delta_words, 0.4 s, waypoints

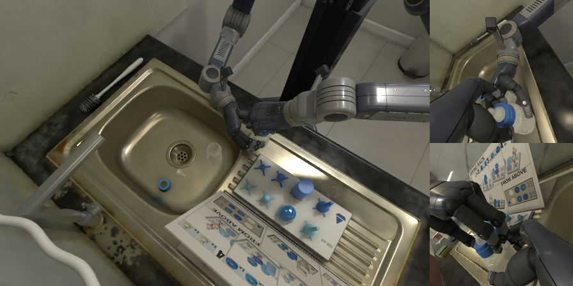R 117 624 306, 91 26 -33, -34 0 -94, 46, tips 15 16 125, 21 77 125, 4 78 126, -12 79 122, -27 74 109. L 113 583 307, 1 100 0, 93 -1 -36, 36, tips 15 -20 124, 24 -71 125, 6 -71 126, -10 -42 56, -22 -42 51. Base. Camera 835, -3 91 41, 100 4 0

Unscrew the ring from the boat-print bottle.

R right 0 tipaway 0 close 15t499526495i500486498m500492499r500496499l501498500 L right 1 away 1 ccw 35 close 15t501482496i499509498m499510497r500500501l501500500 B500500500
